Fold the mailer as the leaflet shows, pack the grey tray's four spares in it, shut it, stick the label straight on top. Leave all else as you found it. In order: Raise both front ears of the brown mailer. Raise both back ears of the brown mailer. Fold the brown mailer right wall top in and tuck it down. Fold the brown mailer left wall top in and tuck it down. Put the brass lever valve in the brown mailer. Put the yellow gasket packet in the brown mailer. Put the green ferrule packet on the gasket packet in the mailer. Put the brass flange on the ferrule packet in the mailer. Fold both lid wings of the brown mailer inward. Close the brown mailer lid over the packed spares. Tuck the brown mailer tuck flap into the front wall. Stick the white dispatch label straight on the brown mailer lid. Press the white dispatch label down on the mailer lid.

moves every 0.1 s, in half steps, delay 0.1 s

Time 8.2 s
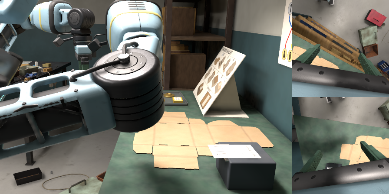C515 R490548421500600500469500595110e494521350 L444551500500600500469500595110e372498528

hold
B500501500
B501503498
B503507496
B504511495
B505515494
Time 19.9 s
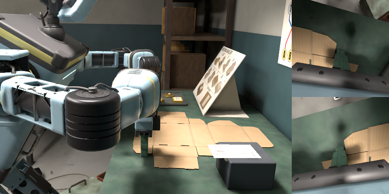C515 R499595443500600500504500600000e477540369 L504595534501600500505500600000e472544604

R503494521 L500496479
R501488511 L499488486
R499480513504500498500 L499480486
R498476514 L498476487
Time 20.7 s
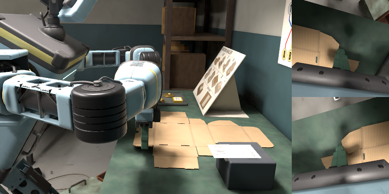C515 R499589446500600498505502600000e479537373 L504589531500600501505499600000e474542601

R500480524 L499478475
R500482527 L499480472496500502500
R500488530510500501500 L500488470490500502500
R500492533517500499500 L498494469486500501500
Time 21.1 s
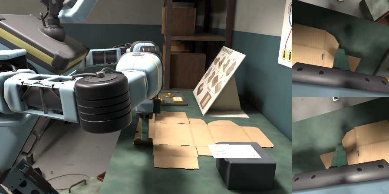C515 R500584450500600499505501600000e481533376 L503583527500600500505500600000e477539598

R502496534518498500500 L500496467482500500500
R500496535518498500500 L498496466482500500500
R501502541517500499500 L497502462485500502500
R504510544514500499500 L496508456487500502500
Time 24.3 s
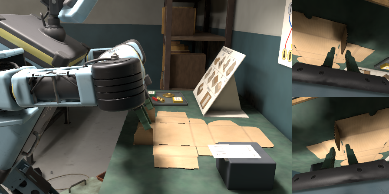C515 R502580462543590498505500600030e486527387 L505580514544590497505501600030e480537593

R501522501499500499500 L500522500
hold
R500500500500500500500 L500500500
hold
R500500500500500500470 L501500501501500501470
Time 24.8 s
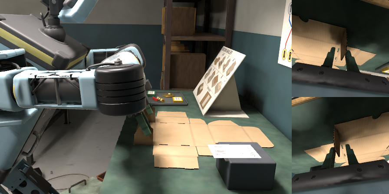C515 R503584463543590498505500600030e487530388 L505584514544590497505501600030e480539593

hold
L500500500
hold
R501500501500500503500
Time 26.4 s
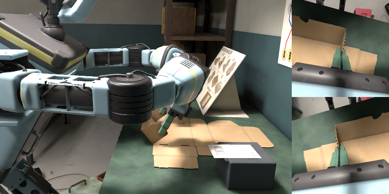C515 R513585462453588502504500600002e491538398 L516584514453588502506501600002e490537572

R527530500 L528532499
R527536500 L528536499500498494500
R524540500 L524538497
R518538500 L518536498
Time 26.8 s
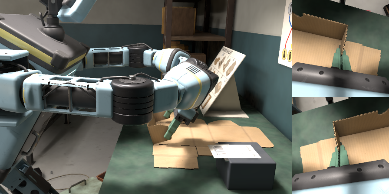C515 R518590462452587502504500600003e493541404 L521589514453588502506500600003e492536566

R511530499 L511526499
hold
L503512500
hold
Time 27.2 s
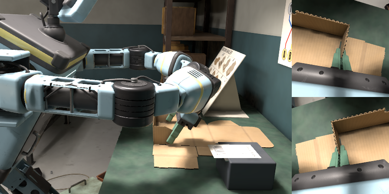C515 R519592462452588502504500600002e493542404 L522591514453588502505501600003e492538566

R501510501498502496515 L500510500500500497514
R501508501498502496510 L500508500500500497510
R500500500500500497500 L500502500
R500490500 L500490500
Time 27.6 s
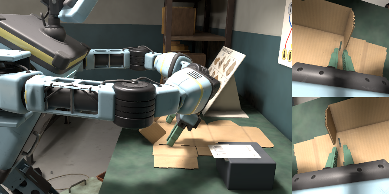C515 R519593462453588502505500600013e493543404 L522593514454589502505500600012e492538566

R500486500 L500486500
R501480501 L500480500
R508474497501500496500e501470499 L507474504501500496500
R541462475499500477500e496448483 L544462523499500477500
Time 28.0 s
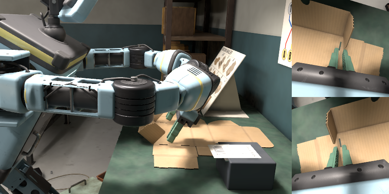C515 R519590462454589502505500600012e493541404 L522589514455589502505500600012e492537566

R574454451498500460500e490444469 L580456543498500460500e492458527
R573472442498500460500 L582476552498500460500e490466529
R561498444498500469500 L568500550498500469500
R552518445499500475500 L561518549499500475500
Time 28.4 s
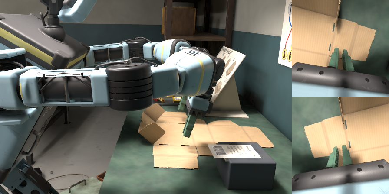C515 R532583452477597501504500600012e491531398 L537582522477597501505500600012e490529571

R551520446499500475500 L559518548499500475500
R551516446499500475500 L556516548499500475500
R548514452499500477500 L551514546499500477500
R531510471499500486500 L530510530499500486500
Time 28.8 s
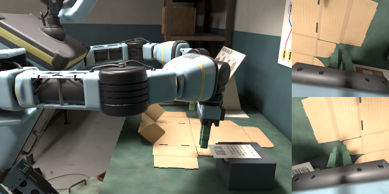C515 R544586441495600500504500600012e488532390 L549586533496600500505501600012e488531577

L512504511
L501500501
hold
hold
R500500500
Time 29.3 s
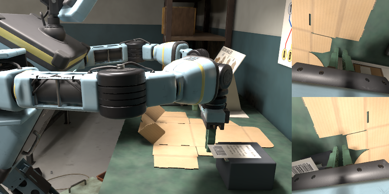C515 R546587439499600500504500600012e488532388 L552587535500600500505500600012e488531579

R502512504500500500488 L500514494500500500488
R501536514 L499536483
R501546517 L499544477
R502534510 L499532483
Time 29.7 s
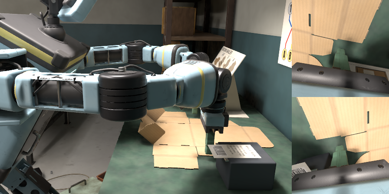C515 R546592440499600500504500600000e488534389 L551592533500600500505500600000e488533578

R502516510 L499516486
R501506520 L499506477e504494487
R501500520 L499498477e505492486
R501492514500500500500 L499492486
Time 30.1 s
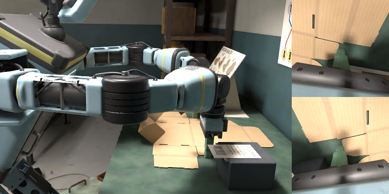C515 R547595442499600499505501600000e489536392 L551595530500600501505499600000e489535575

R501486514 L499486486
R498480514 L498480485
R498476514 L496476483
R498472514 L496474483
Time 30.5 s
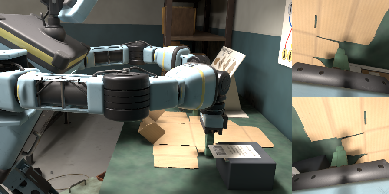C515 R547593443499600498505502600000e490535393 L551592530500600501505499600000e489533575

R498472517 L496474480
R498474520 L496476478
R500478524 L496478475
R500480527 L497482473
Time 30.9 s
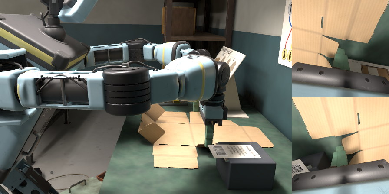C515 R547587445499600499505501600000e490532394 L551586527500600501505499600000e489531574

R500484530506498500500 L497486470494502500500
R499490531513498501500 L498492466487502502500
R498496536518500500500 L498498463482502502500
R500498535518500500500 L500498465480500501500
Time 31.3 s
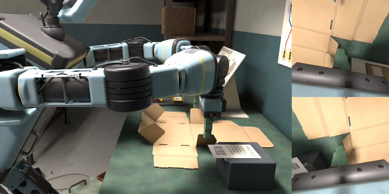C515 R547583451500600504505496600000e490531396 L551582521499600495505505600000e490530571

R501500538517500499500 L498498463483500501500
R502504542514500499500 L496504459486500501500e501502493
R502510542511500499500 L498510458489500501500e502502489
R504514541511500499500 L498512460489500501500e504512490
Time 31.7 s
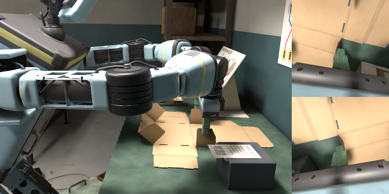C515 R547583459500599515505485599000e491533397 L550582513499599484505516599000e490531571

R502520537510500498500e506512514 L497518462492500500500
R503524532506500500500e507508519 L498522466
R501528528 L499528472497500500500
R501534523 L500534479
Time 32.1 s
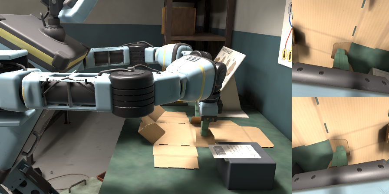C515 R548589468500598521505479598000e492536402 L550587505499598479505521598000e492535567

R501530514 L501530487
R500514506 L500516494
hold
R500500500
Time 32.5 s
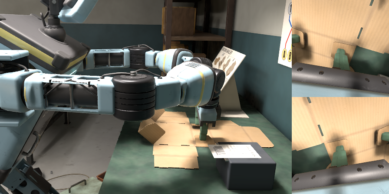C515 R548592470500598521505479598000e493538403 L550591503499598478505522598000e492537565

hold
R500502500500500500530 L500500500500500500530
R500486492497500503500 L500486508504500504500
R497464479492498509500 L501464520509500508500
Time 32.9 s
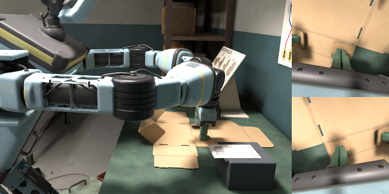C515 R548592469500598520505480598009e493538403 L550591503498598479505521598010e492537566

R495438466482498516500 L497440533519502515500
R491420454469496526500 L495422547535504521500
R489432461470498521500 L495434538532504518500
R495466482485498511500 L495468517516502509500
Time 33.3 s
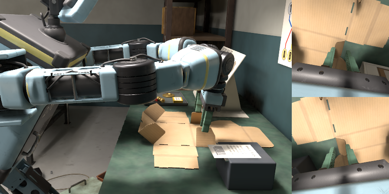C515 R546578462486599505505496600030e493531409 L549577511487599496505504600030e493530558

R498494496 L497494506506500503500
hold
hold
hold
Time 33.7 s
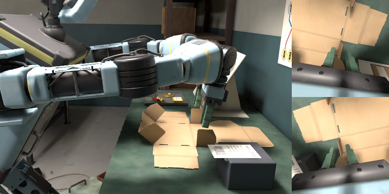C515 R546576460484599501504500600030e494528413 L549575512485599501505500600030e493527555

hold
hold
R500516500 L501518499
R500532500499502499500 L501534499
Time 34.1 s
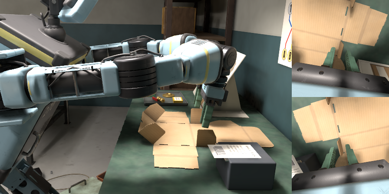C515 R546577460484599501504500600030e494529413 L549576512485599501505500600030e493528554

R500542500 L501542499e501514501
R500536500 L500536500
R500522500 L500522500
R500508500
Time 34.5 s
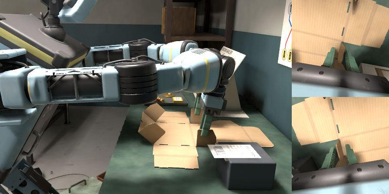C515 R546585460484599500505500600030e494532412 L549584512485599501505500600030e493530555

hold
hold
R500500500501500501470 L500500500500500500470
L499500501
hold
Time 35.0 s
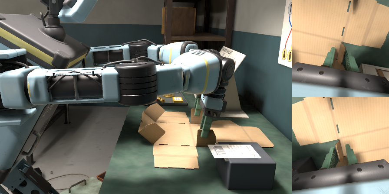C515 R546585460484599501505500600028e494532412 L549584512485599501505500600026e493531555

R500500500499500499500
R499500501498500490500 L496500499500500492500
R496500502497500479500 L492500500499500480500
R490500502498500466500 L487500499498500469500
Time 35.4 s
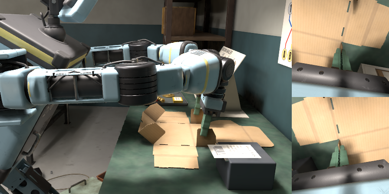C515 R546585460486599500505501600002e494532411 L549584512487599501505500600002e493531557

R486500501499500459500 L483500501498500460500
R483500501498500452500 L482500502496502453500
R480502501496500448500 L479502503497502449500e471482577
R477504501496500445500 L476504503497500446500e472482564
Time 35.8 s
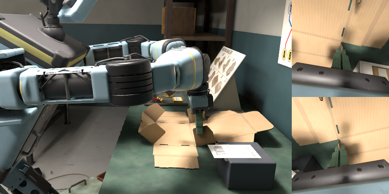C515 R543584461516599498505501600002e491528398 L545583512517599499506500600002e489527574

R472508501497500444500 L472508501497500444500
R472508501499500448500 L470510503497502449500
R480508501499498472500 L479510500497502473500
R492506500501500493500
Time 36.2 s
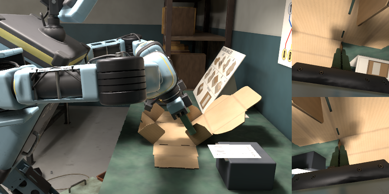C515 R537584461556583496506501600002e487526389 L540583513557582497506500600002e483526586

hold
R497506500500500503500
R497506500500500503514 L497508500
R497504500500500503512
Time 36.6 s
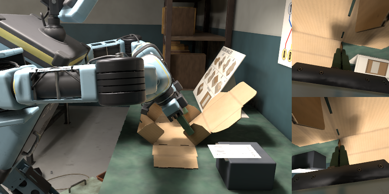C515 R537584461559581496506501600002e487527389 L539583513560580496506500600002e483526587

R500498500500500508500
R504494498502500534500
R506496500503500559500
R507496501504500573500
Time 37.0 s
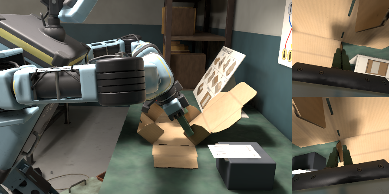C515 R537584461549587496506501600014e487526389 L539583513560580496506501600002e483526587

R504496501505500575500
R503496503506500568500
R501500501505500561500
R503498500502500545500
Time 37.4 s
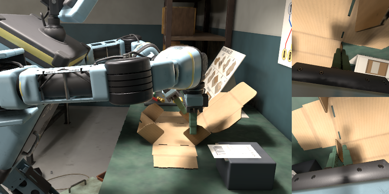C515 R538583461499600500505500600014e491529400 L539583513559580496506501600002e483526587

hold
R500500500
hold
hold
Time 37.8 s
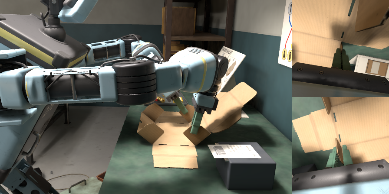C515 R538583461479598501505500600014e493531407 L539583513559580496506501600002e483526587

hold
R501500499500500500486
R501498499
hold
hold
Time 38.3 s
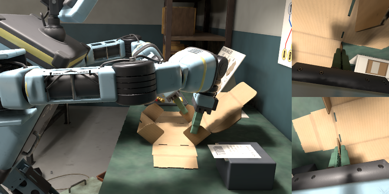C515 R538583461479598501505500600003e493531407 L539583513559580496506501600002e483526587

hold
hold
L500500500500500500500
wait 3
L500502500500500500515
L500500500
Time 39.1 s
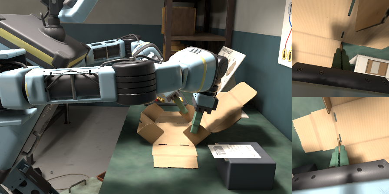C515 R538583461479598501505500600002e493531408 L539583513559580496506501600002e483526588

R497500500500500492500 L492494500501500501500
R492502500499500480500 L482482502
R487506499500502465500 L473470503
R483510501498502455500 L469460502503506503500
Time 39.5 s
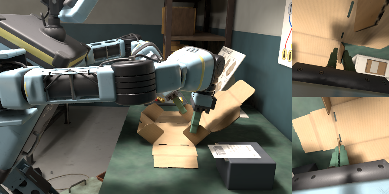C515 R537583461488599500505501600002e492529401 L536581513559581496506500600017e482524589

R483512501498500455500 L466450502518530510500
R486512501498498460500 L461442505533556517500e481450510
R486514501498500463500 L458438505538572521500e478448510
R486514501498500466500 L458442505537576522500e481456507
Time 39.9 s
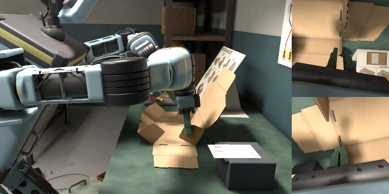C515 R534584461518598499505500600002e489527393 L529571514553585495527489596017e479518590

R489512501499500475500 L459466504532576521500e488476505
R492512500499500480500 L458488505529580521500e490490508
R493512499498500482500 L456500507525580520500
R493514499499500483500 L456498507521582519500
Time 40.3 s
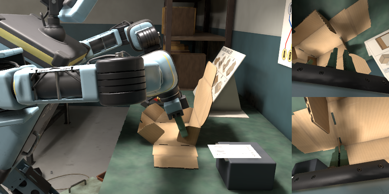C515 R532586461540592497506500600002e487526389 L520563515534594492577477560017e476512592

R494514500499500483500 L458500505516584518500
R494514500499500483500 L462504503512578516500e499510507
R496510499500500492500 L476524503508550512500
R499508499500500500500 L492538500
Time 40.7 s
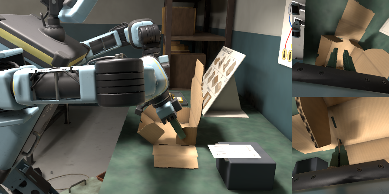C515 R530587461554584497505500600002e487527388 L511563516516598489599484503017e475514594

L500530500
hold
hold
hold
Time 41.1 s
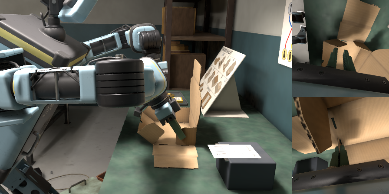C515 R530588461555584497505500600002e487527388 L510568516513599489599487495017e476517595

L499518499
L494536497500502500500
L494538497
L500528500
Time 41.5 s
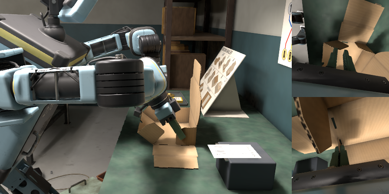C515 R530588461555584497505500600002e487527388 L509573516512599489599487494017e476519595

L511514499
L521506497
L527506497500500503500
L528508499e508500488
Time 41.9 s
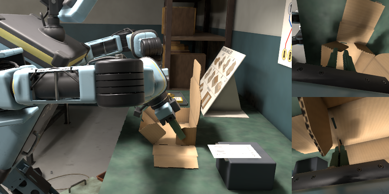C515 R530588461555584497505500600002e487527388 L511575516512599489599487494017e477521594

L530508497e508500488
L530508497501500501500e511504485
L531510496500500503500e512506484
L531512496e511506485
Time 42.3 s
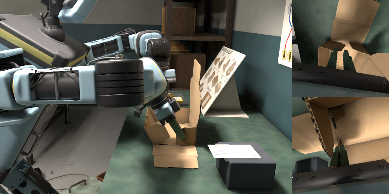C515 R530588461555584497505500600002e487528388 L517576515510599489599489494017e479521592

L531514496e511506485
L534518495500500503500
L534520495
L529524494501500501500
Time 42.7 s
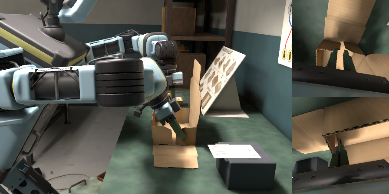C515 R530588461555584497505500600002e487527388 L524578514508599489599491494017e481522588

L520524496
L507522498500500500500
L503522500
L503522500
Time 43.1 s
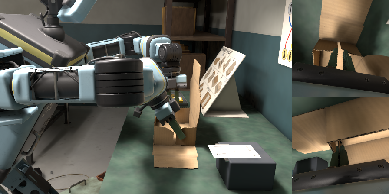C515 R530588461555583497505500600002e487527388 L527580514509599489599491494015e483524586

hold
hold
R503502500500500500500
hold
hold
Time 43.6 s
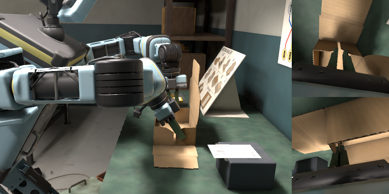C515 R530588461556583497505500600002e487528388 L527580514509599489599490494014e483524586

hold
R503502500501500501540
R503502500501500501540
R503502500499500501540
